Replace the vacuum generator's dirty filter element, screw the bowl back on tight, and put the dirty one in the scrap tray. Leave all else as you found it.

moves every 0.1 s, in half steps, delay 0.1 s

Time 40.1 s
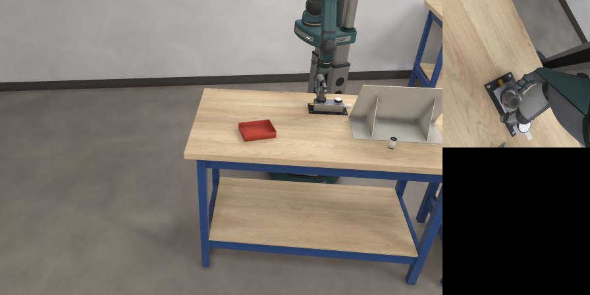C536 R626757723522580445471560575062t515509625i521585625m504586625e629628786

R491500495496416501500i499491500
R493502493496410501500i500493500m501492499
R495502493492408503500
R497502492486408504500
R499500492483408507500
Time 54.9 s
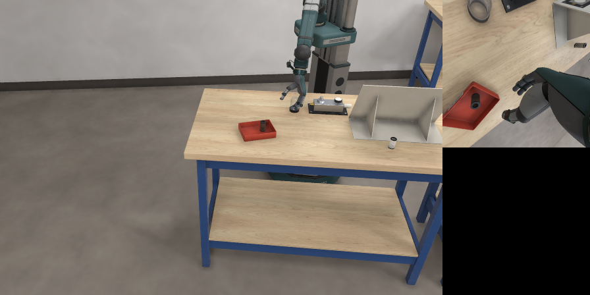C536 R575743673432561459571569485050t515514625i521579626m504580625e611655774

hold
hold
R500500500500500500500
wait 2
R491500506497512496500
R478500512494526491500
R458502519491548481500
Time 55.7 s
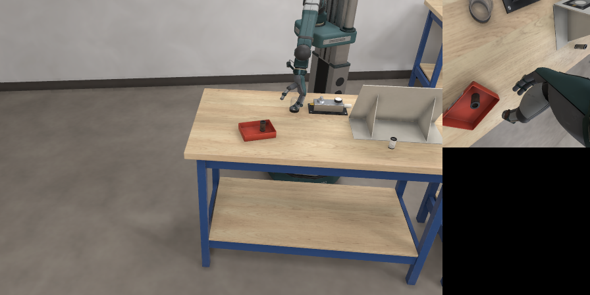C536 R573744674431562462571567480050t515514625i521579626m504580625e610655775

R440506528486568474500
R427506534481580469500
R421506537478586467500
R417506538478588465500
R415506540476590463500
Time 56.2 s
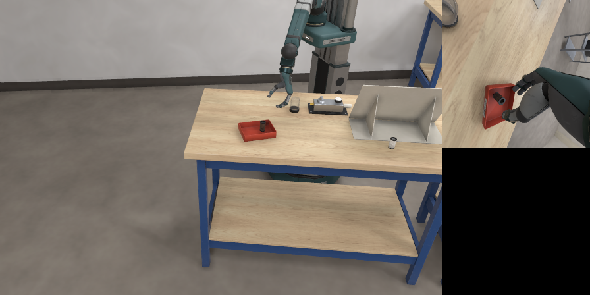C536 R556746683437577498553542426050t515514625i521579626m504580625e601655778

R414506542474590464500
R412506545472588464500
R412508545470588464500
R412508547468586467500
R416508546468582467500
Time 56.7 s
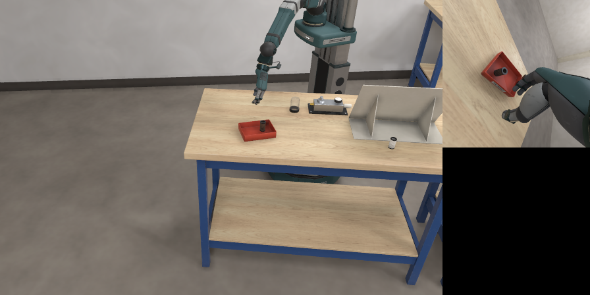C536 R534749695475596515484511402050t515514625i521579626m504580625e589655785

R424506545471574470500
R445504533478554479500
R465504522486532488500
R484502511493516495500
hold
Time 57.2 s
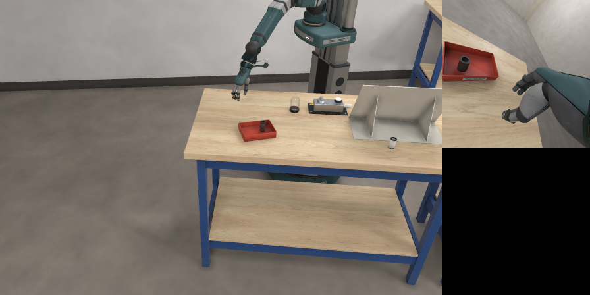C536 R520750703500600500438500421050t515514625i521579626m504580625e582655789

hold
hold
B500500497
B500500487
B500500473
R496500503 B500500460
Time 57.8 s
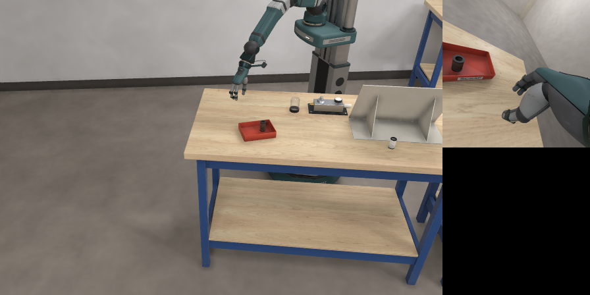C536 R516750707500600500436500423050t515514625i521579626m504580625e580655792

B500500448
R498500502 B500500438
B500500432
B500500428
B500500425
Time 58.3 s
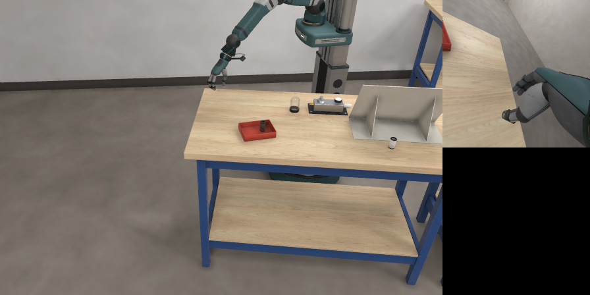C536 R485750739500600500421500439050t515514625i521579626m504580625e566655809

B500500426
R500500502 B500500431
B500500438
B500500447
R500498498 B500500458
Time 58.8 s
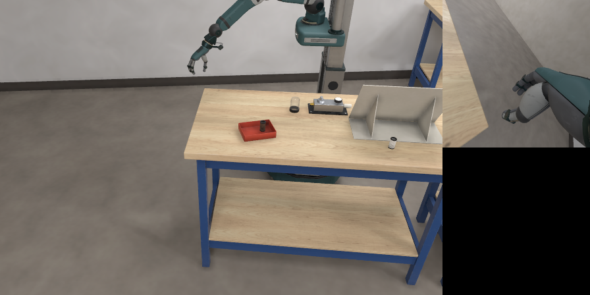C536 R460750785500600500408500462050t515514625i521579626m504580625e557655830

B500500470
R502500498 B500500484
R504500497 B502500495
B508500500
R498500500 B516500501
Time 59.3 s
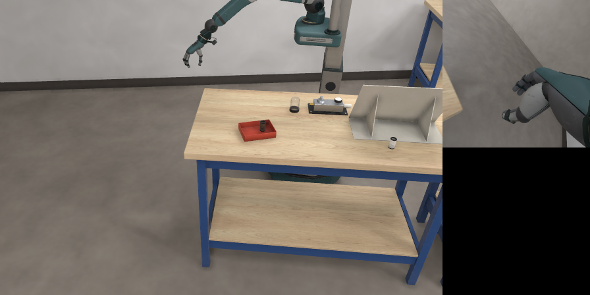C536 R455750799500600500405500469050t515514625i521579626m504580625e554655836

B525500501
B533500501
B540500500
B546500500
B553500500
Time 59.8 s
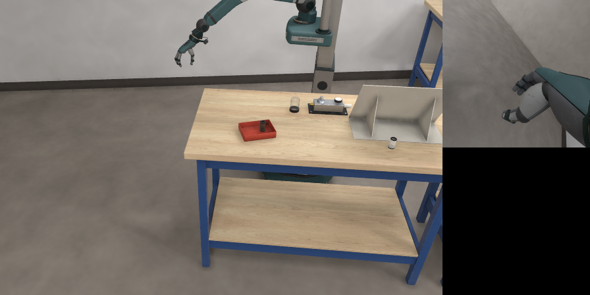C536 R439750802500600500405500469050t515514625i521579626m504580625e535655840

B559500500
B563500500
B567500500
B569500500
B570500500
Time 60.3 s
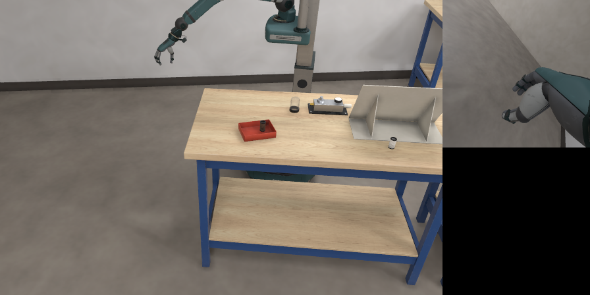C536 R406750809500600500405500469050t515514625i521579626m504580625e502655847

B571500500
B570500500
B568500500
B565500500
B562500500
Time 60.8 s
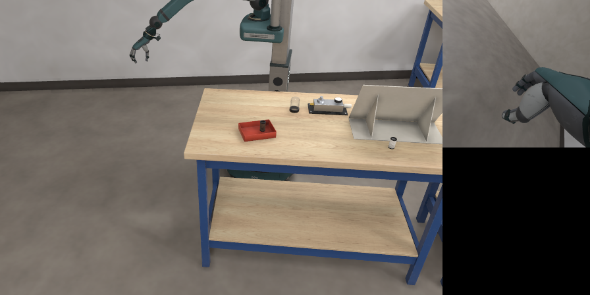C536 R369750817500600500405500469050t515514625i521579626m504580625e465655855

B556500500
B550500501
B544500501
B537500500
B530500500
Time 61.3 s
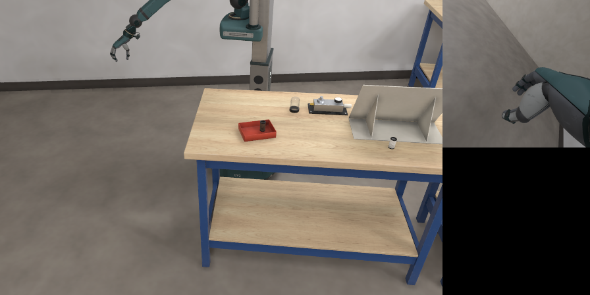C536 R341750823500600500405500468050t515514625i521579626m504580625e439655861

B522500500
B513500500
B505500500
B502500502
B505500504
